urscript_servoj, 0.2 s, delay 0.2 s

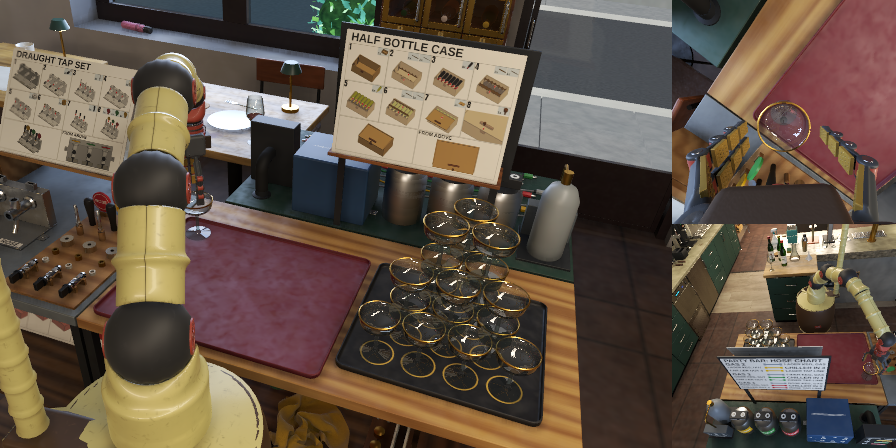R joints -19 42 18 56 0 64 73, 749 254 144, 0 0 -100, -81 -59 0, 110. Torso joints 259. Camera -522 -349 944, 83 14 -54, 21 -98 7
servoj([-0.3375, 0.7375, 0.3136, 0.9721, 0.0042, 1.1157, 1.2741])
rq_move(42)
set_torso([0.259])

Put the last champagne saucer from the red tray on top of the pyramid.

servoj([-0.3346, 0.7354, 0.3145, 0.9742, 0.0045, 1.1139, 1.2710])
